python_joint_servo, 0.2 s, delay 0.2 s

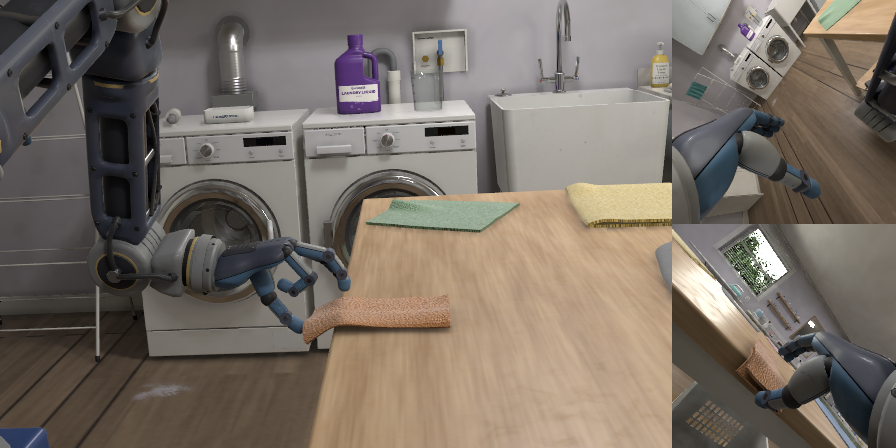R joints 16 55 15 110 84 -90 -17, 643 -374 21, -2 -68 -73, -2 -73 68, 57, tips 13 4 105, 20 74 105, 6 74 105, -8 34 56. L joints 2 9 31 116 134 -29 -117, 641 -41 215, 0 0 -100, -100 0 0, 81, tips 13 10 103, 18 -89 104, 3 -89 105, -11 -90 102. Torso joints 523. Camera -290 -481 318, 97 9 -22, 7 -100 -6
right.servo_j([0.280, 0.964, 0.256, 1.921, 1.466, -1.577, -0.293])
right.gripper.move(0.057)
right.move_thumb(0.013, 0.004, 0.105)
right.move_index(0.020, 0.074, 0.105)
right.move_middle(0.006, 0.074, 0.105)
right.move_ring(-0.008, 0.034, 0.056)
left.servo_j([0.033, 0.159, 0.537, 2.033, 2.340, -0.511, -2.046])
left.gripper.move(0.081)
left.move_thumb(0.013, 0.010, 0.103)
left.move_index(0.018, -0.089, 0.104)
left.move_middle(0.003, -0.089, 0.105)
left.move_ring(-0.011, -0.090, 0.102)
torso.move(0.523)

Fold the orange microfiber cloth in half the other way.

right.servo_j([0.278, 0.950, 0.268, 1.927, 1.479, -1.571, -0.300])
right.move_thumb(0.013, 0.004, 0.104)
right.move_middle(0.005, 0.074, 0.105)
